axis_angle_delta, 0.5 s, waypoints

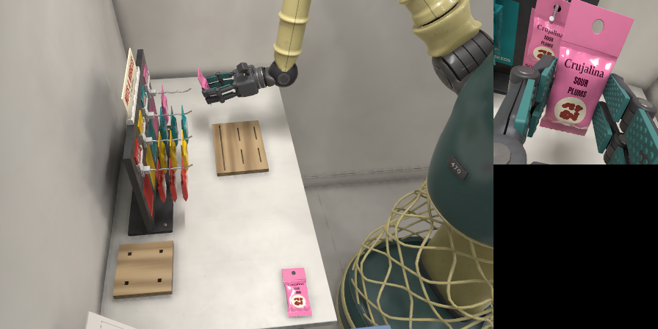R 662 -543 170, 92 -27 -28, -26 -96 6, 47. Base. Camera 836 439 951, -19 -63 -75, -96 28 0

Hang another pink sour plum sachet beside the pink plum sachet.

position: 2.7 2.8 -2.2; rotation: 0.00 -0.95 0.32 16.9; gripper: 4.5
base: 0.0 0.0 0.0
